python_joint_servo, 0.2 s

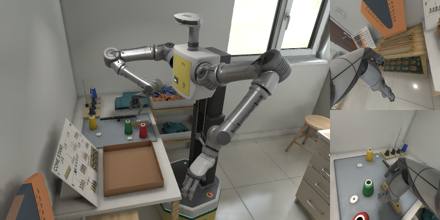R joints 86 30 -107 139 -126 109 20, 380 -152 169, 31 16 -94, 46 -89 0, 37, tips 13 14 134, 16 88 136, 6 47 80, -11 44 71. L joints 35 122 -77 111 -113 15 -124, 378 619 212, 0 0 -100, -92 -40 0, 104, tips 9 10 133, 25 -112 135, 6 -113 135, -11 -113 131. Torso joints 771. Base. Camera 784 1188 948, -37 -79 -49, -91 42 2
right.servo_j([1.501, 0.530, -1.869, 2.422, -2.198, 1.901, 0.350])
right.gripper.move(0.037)
right.move_thumb(0.013, 0.014, 0.134)
right.move_index(0.016, 0.088, 0.136)
right.move_middle(0.006, 0.047, 0.080)
right.move_ring(-0.011, 0.044, 0.071)
left.servo_j([0.615, 2.121, -1.351, 1.941, -1.978, 0.263, -2.161])
left.gripper.move(0.104)
left.move_thumb(0.009, 0.010, 0.133)
left.move_index(0.025, -0.112, 0.135)
left.move_middle(0.006, -0.113, 0.135)
left.move_ring(-0.011, -0.113, 0.131)
torso.move(0.771)
base.move(0.000, 0.000, 0.000)

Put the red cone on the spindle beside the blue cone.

right.servo_j([1.572, 0.312, -1.887, 2.348, -2.058, 1.866, 0.505])
right.move_index(0.016, 0.087, 0.136)
left.servo_j([0.617, 2.120, -1.353, 1.943, -1.986, 0.264, -2.154])
torso.move(0.772)
